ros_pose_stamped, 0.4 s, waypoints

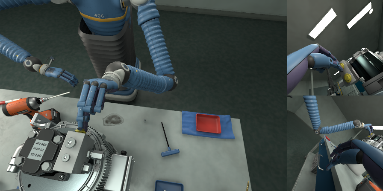R 510 -100 41, 13 60 -79, 17 77 61, 30, tips 15 19 144, 23 64 142, 6 64 142, -11 65 137. L 866 226 476, 100 -5 -7, -7 -1 -100, 0, tips 15 -30 144, 14 -54 143, 6 -35 77, -9 -36 58. Camera 955 380 837, -46 -5 -88, -13 99 1
right_pose: {position: {x: 0.5096, y: -0.1004, z: 0.0413}, orientation: {x: 0.101, y: 0.940, z: 0.323, w: 0.033}}
right_gripper: {position: 0.0298}
right_thumb: {thumb_x: 0.0146, thumb_y: 0.0191, thumb_z: 0.1444}
right_index: {index_x: 0.0229, index_y: 0.0639, index_z: 0.1424}
right_middle: {middle_x: 0.0059, middle_y: 0.0638, middle_z: 0.1421}
right_ring: {ring_x: -0.0105, ring_y: 0.0649, ring_z: 0.1373}
left_pose: {position: {x: 0.8660, y: 0.2256, z: 0.4760}, orientation: {x: -0.507, y: 0.528, z: -0.497, w: 0.466}}
left_gripper: {position: 0.0000}
left_thumb: {thumb_x: 0.0147, thumb_y: -0.0297, thumb_z: 0.1443}
left_index: {index_x: 0.0142, index_y: -0.0544, index_z: 0.1427}
left_middle: {middle_x: 0.0063, middle_y: -0.0347, middle_z: 0.0766}
left_ring: {ring_x: -0.0087, ring_y: -0.0361, ring_z: 0.0577}

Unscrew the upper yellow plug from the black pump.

right_pose: {position: {x: 0.5097, y: -0.1014, z: 0.0415}, orientation: {x: 0.101, y: 0.940, z: 0.323, w: 0.033}}
right_gripper: {position: 0.0296}
right_thumb: {thumb_x: 0.0145, thumb_y: 0.0185, thumb_z: 0.1444}
right_index: {index_x: 0.0228, index_y: 0.0641, index_z: 0.1424}
right_middle: {middle_x: 0.0059, middle_y: 0.0643, middle_z: 0.1427}
right_ring: {ring_x: -0.0105, ring_y: 0.0652, ring_z: 0.1374}
left_pose: {position: {x: 0.8673, y: 0.2240, z: 0.4735}, orientation: {x: -0.652, y: 0.309, z: -0.648, w: 0.243}}
left_thumb: {thumb_x: 0.0154, thumb_y: -0.0471, thumb_z: 0.1432}
left_index: {index_x: 0.0168, index_y: -0.0385, index_z: 0.1357}
left_middle: {middle_x: 0.0071, middle_y: -0.0348, middle_z: 0.0727}
left_ring: {ring_x: -0.0087, ring_y: -0.0362, ring_z: 0.0577}
